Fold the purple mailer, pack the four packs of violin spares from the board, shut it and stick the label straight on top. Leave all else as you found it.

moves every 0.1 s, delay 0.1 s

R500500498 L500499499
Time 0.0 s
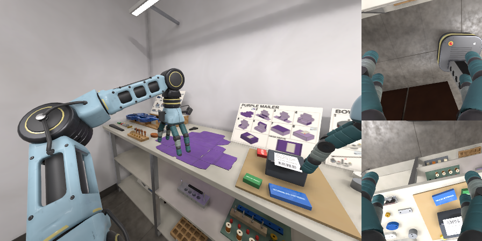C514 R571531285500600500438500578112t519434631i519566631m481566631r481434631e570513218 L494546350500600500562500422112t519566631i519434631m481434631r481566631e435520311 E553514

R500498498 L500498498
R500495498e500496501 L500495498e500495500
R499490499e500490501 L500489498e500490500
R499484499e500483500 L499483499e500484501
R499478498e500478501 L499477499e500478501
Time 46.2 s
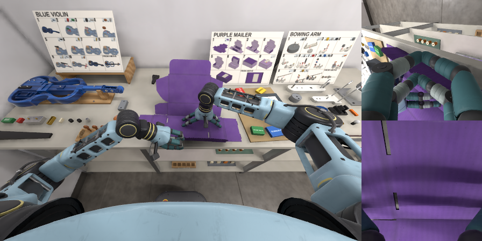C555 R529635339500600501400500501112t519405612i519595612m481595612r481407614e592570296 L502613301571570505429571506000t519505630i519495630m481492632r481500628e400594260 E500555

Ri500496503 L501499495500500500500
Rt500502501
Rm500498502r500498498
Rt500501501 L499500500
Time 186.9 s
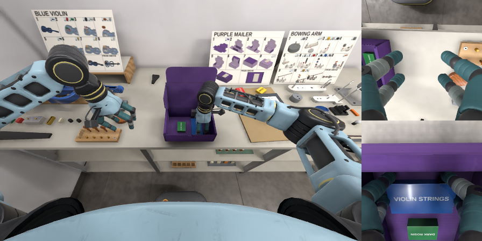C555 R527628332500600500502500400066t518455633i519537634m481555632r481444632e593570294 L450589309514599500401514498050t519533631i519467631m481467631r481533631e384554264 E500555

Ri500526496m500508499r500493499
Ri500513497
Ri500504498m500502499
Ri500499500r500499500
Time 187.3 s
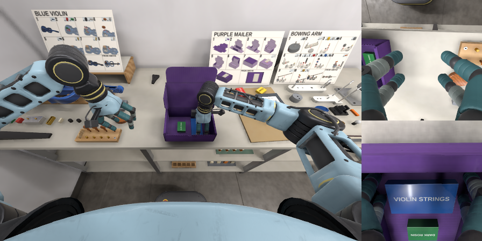C555 R527629332500600500502500400110t518438631i519564631m481563631r481437631e593571294 L450589309514599500401514498050t519533631i519467631m481467631r481533631e384554264 E500555

Ri500499500
hold
hold
hold
hold
R502500499
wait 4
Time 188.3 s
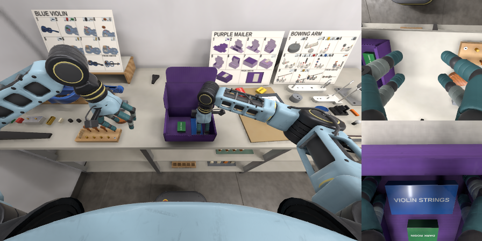C555 R527629332500600500502500400109t518438631i519563631m481563631r481437632e594571294 L450589309514599500401514498050t519533631i519467631m481467631r481533631e384554264 E500555

R500491499
R500481499t500503499i500497500m500497500r500503499
R500466498t500504501i500493502m500492502r500506502
R501455496t500504500i500495500m500495500r500503500
R502452487i500498500m500499500r500502500e507480502
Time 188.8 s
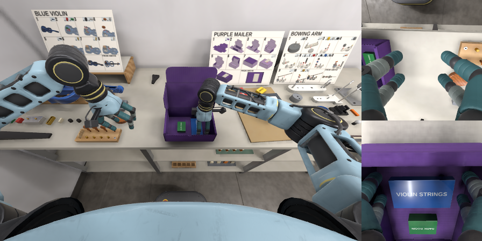C555 R527624332500600500502500400104t518440631i519560631m481560631r481439631e594569294 L450589309514599500401514498050t519533631i519467631m481467631r481533631e384554264 E500555

R503455476500501500500t500504501i500495501m500495501r500505501
R507465461500504500500t500503499i500497499m500496499r500502499
R512473453499510501500t500504499i500496499r500508499
R518479460499523502500m500497499r500507499
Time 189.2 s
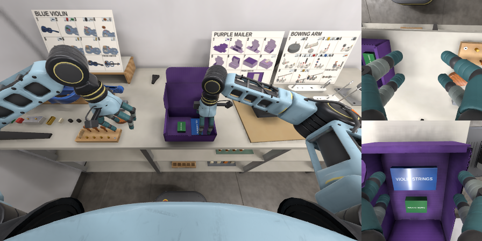C555 R527611327500600501502501400097t518443632i519556632m481556632r481443632e598563294 L450589309514599500401514498050t519533631i519467631m481467631r481533631e384554264 E500555

R524481472498537503500t500505500i500496500m500495500r500507499
R528481485497547504500t500506500i500494500m500494500
R530481491496551505500t500511500i500489500m500489500r500504500
R532481493496553505500t500505500i500490500m500495500r500505500
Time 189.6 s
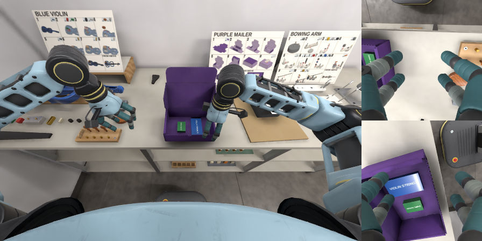C555 R534603315497600501468500405086t518449631i519551631m481550631r481451631e606562288 L450589309514599500401514498050t519533631i519467631m481467631r481533631e384554264 E500555

R532480493496553505500t500506500i500490500m500490500r500511500e527488473
R532480493495554504500t500506500i500495500m500495500r500510500
R532479494494553504500t500511500i500495500m500489500r500509500
R532480494494553504500t500505500i500495500m500495500
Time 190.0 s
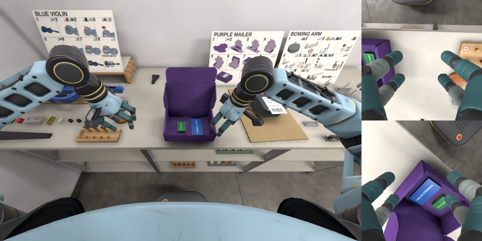C555 R544596314491600500420493440067t518458631i519541631m481541631r481459631e616559279 L450589309514599500401514498050t519533631i519467631m481467631r481533631e383554264 E500555

R530481495494550504500t500505500i500495500m500495500r500505500
R522486496495536503500t500503500i500495500m500497500r500504500
R512492497497520502500t500504500i500496500m500495500r500505500
Rt500508499i500488499m500487498r500512498
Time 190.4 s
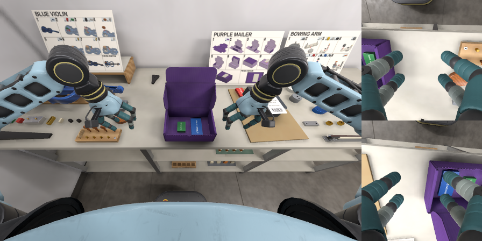C555 R554590312487599500401487491054t518465631i519536631m481535631r481465631e622555271 L450589309514599500401514498050t519533631i519467631m481467631r481533631e383555265 E500555

Rt500503500i500496500m500496500r500504500
Rt500499500i500501500m500502500r500498500
hold
Ri500503500
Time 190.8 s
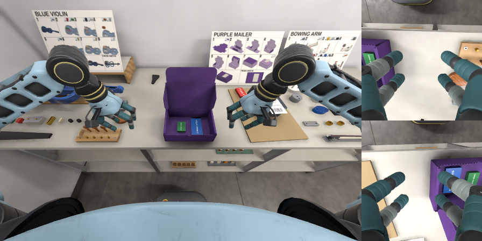C555 R555590312486599500401486498044t518470631i519530631m481529631r481471631e623555269 L450589309514599500401514498050t519533631i519467631m481467631r481533631e384555264 E500555

hold
B498497506
B494492515
B490485525
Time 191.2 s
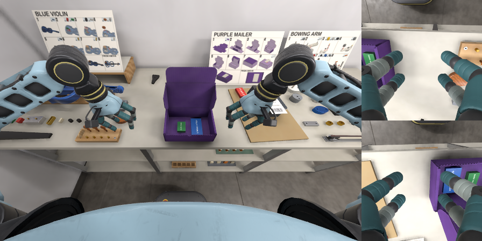C555 R555590312486599500401486498049t518467631i519533631m481533631r481467631e623555269 L450590309514599500401514498050t519533631i519467631m481467631r481533631e384554264 E500555

B486480535
B483475545
B480470553
B477465560
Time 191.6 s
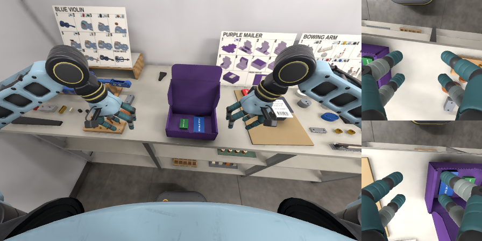C555 R555590312486599500401486498049t518467631i519533631m481533631r481467631e624555270 L450589309514599500401514498050t519533631i519467631m481467631r481533631e384554261 E500555

B475461567
B474458573
B472455578
B471453581
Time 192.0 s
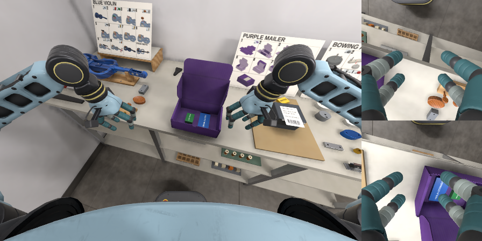C555 R555589312486599500401486498049t518467631i519533631m481533631r481467631e623555269 L450589309514599500401514498050t519533631i519467631m481467631r481533631e384555265 E500555

B470452583
B470452583
B470452582
B471453580
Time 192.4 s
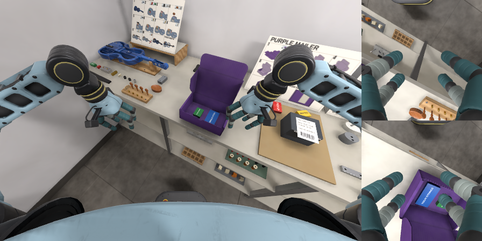C555 R555590312486599500401486498049t518467631i519533631m481533631r481467631e623555270 L450589309514599500401514498050t519533631i519467631m481467631r481533631e384555265 E500555

B472455577
B474458573
B476462567
B478466560
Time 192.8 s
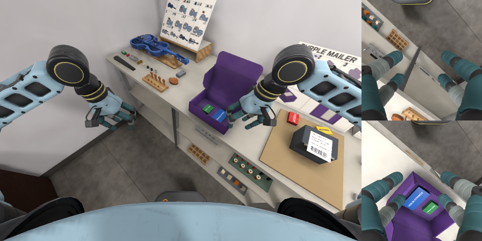C555 R555590313486599500401486498049t518467631i519533631m481533631r481467631e623555270 L450589309514599500401514498050t519533631i519467631m481467631r481533631e383555265 E500555

B480470552
B483475543
B487481534
B491486524
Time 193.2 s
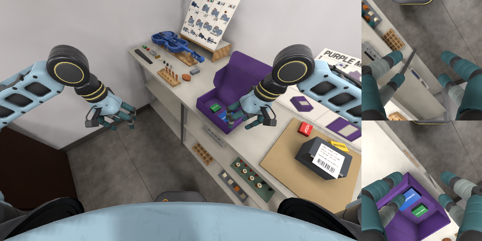C555 R555590313486599500401486498049t518467631i519533631m481533631r481467631e622555270 L450589309514599500401514498050t519533631i519467631m481467631r481533631e383555265 E500555

B494492514
hold
hold
hold
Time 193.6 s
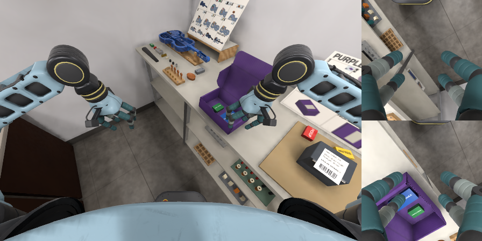C555 R555590313486599500401486498049t518467631i519533631m481533631r481467631e622555270 L450589309514599500401514498050t519533631i519467631m481467631r481533631e383555265 E500555

hold
hold
E499500
E486500
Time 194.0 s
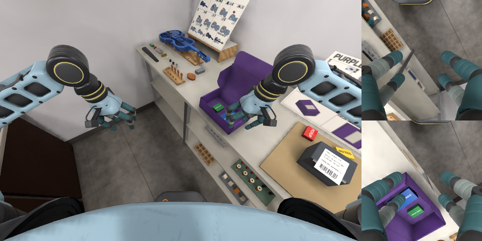C555 R555590312486599500401486498049t518467631i519533631m481533631r481467631e623555269 L450589309514599500401514498050t519533631i519467631m481467631r481533631e384555264 E500555

E459500
E425500
E395500
E377500
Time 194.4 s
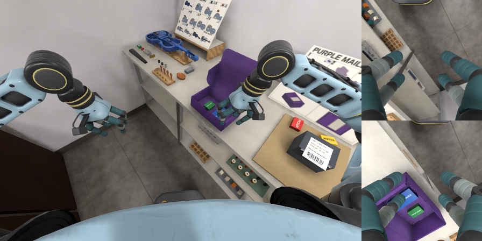C555 R548590316486599498402486489049t518467631i519533631m481533631r481467631e619555280 L443589304514599501402514489050t519533631i519467631m481467631r481533631e381555254 E495555

E375500
E391500
E422500
hold
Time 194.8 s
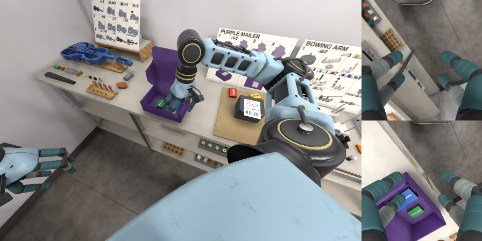C555 R496590327489599491422486439049t518467631i519533631m481533631r481467631e576555333 L414589261511599508422514439050t519533631i519467631m481467631r481533631e387555186 E463555

hold
hold
hold
hold
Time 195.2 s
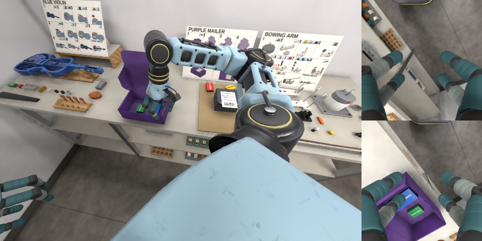C555 R482590324490599490432486428049t518467631i519533631m481533631r481467631e560555343 L411589247509599510432514428050t519533631i519467631m481467631r481533631e396555169 E455555

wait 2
R516503518500505499500t500498500i500502500m500501500r500499500
R531507537500511498500t500497500i500503500m500503500r500498500
R544510552501515497500
R549511557501517497500t500498500i500503500m500503500r500497500
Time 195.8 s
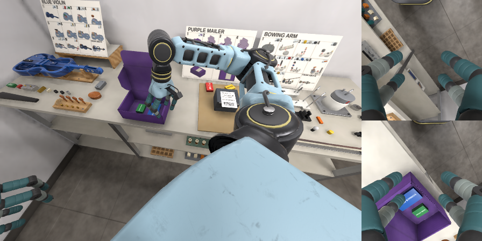C555 R485591329491599490429487431052t518466631i519534631m481533631r481467631e565554341 L411590247510599510432514428050t519533631i519467631m481467631r481533631e396554169 E455555

R550512558501517496500
R550511559501517496500t500498500i500502500m500502500r500497500
R550511559502517496500
R550511559502517496500t500497500i500502500m500503500r500497500
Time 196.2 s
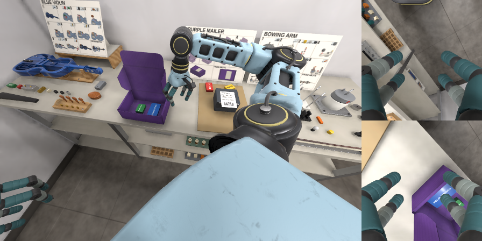C555 R500595348493599492417489446056t518464631i519536631m481536631r481464631e578550335 L410589247509599510432514428050t519533631i519467631m481467631r481533631e395555169 E455555

R550511559502517497500
R550512559502517497500t500497500i500503500m500503500r500497500
R551512560503517497500
R552512561503518496500t500498500i500503500m500503500r500497500
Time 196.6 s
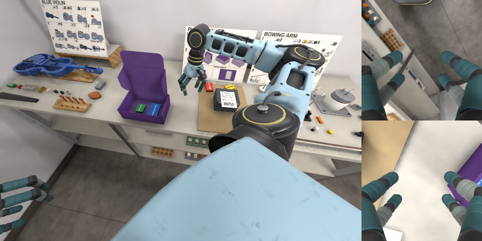C555 R516598368494600494408492462060t518461631i519538631m481538631r481462631e584548331 L410589247509599510432514428050t519533631i519467631m481467631r481533631e395555169 E455555

R554513564503519496500
R556513567503520496500t500498500i500503500m500503500r500497500
R558514569503520496500t500498500
R555513566503519496500
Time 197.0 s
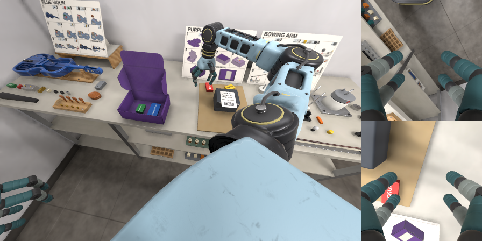C555 R533603390497600496402496482065t518459631i519541631m481541631r481459631e582549332 L410589247509599510432514428050t519533631i519467631m481467631r481533631e395555169 E455555

R540510547503514497500
hold
hold
hold
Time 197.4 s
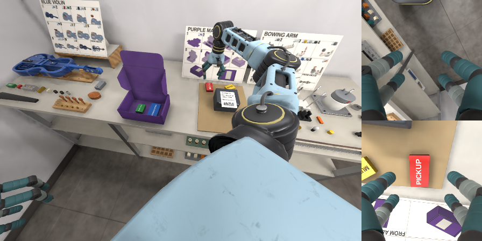C555 R547606407499600498400499499068t518458631i519542631m481542631r481458631e575553336 L410589247509599510432514428050t519533631i519467631m481467631r481533631e395554168 E455555

R500499499
hold
hold
R500517500t500499500i500501500
